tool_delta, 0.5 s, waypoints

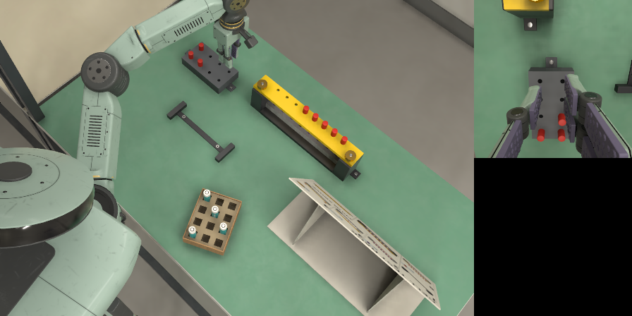R 22 1207 894, 0 100 0, -69 0 -72, 25. Base. Camera 1367, 3 90 43, 100 -3 0

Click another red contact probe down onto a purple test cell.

R399517549500500500500 B500500500
